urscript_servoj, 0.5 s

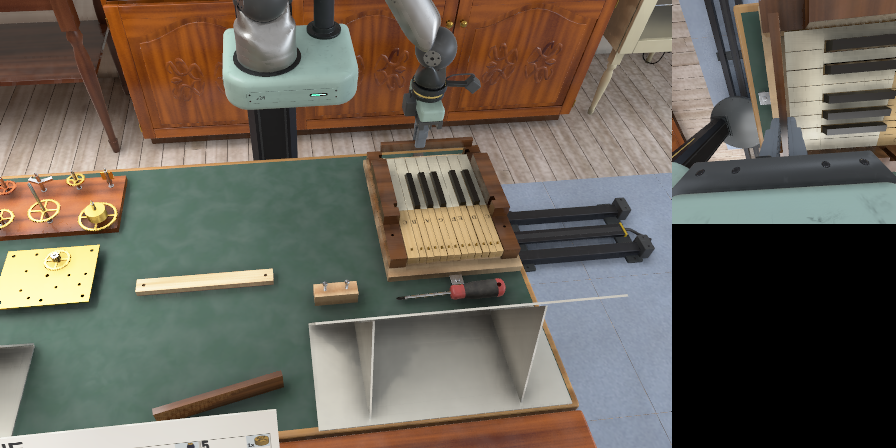R joints -21 30 29 118 -24 38 -24, 353 313 89, -1 0 -100, 100 0 -1, 9. Torso joints 496. Base. Camera 1243 6 891, -64 9 -76, 12 99 2
servoj([-0.3586, 0.5305, 0.5112, 2.0599, -0.4119, 0.6553, -0.4260])
rq_move(234)
set_torso([0.496])
set_base([0.000, 0.000, 0.0000])

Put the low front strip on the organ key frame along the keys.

servoj([-0.3642, 0.5419, 0.5032, 2.0620, -0.4209, 0.6404, -0.4196])
rq_move(255)
